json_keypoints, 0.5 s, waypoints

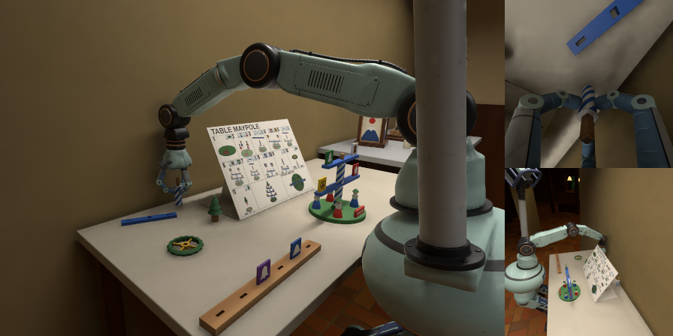R 643 113 48, 1 0 -100, 100 1 1, 19, tips 0 -19 132, 14 8 132, -14 8 131. Base. Camera -168 641 393, 65 -71 -26, -74 -68 2
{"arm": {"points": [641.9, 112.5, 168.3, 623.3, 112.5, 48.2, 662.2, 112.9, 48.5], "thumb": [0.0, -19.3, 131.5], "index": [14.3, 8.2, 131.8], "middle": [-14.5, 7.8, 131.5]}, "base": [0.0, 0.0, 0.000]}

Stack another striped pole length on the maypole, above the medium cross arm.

{"arm": {"points": [609.3, 84.9, 352.3, 597.8, 84.8, 232.2, 622.2, 85.4, 232.4], "thumb": [0.0, -14.1, 128.8], "index": [6.6, 4.2, 126.9], "middle": [-6.4, 3.7, 126.7]}, "base": [-0.1, 0.0, 0.000]}
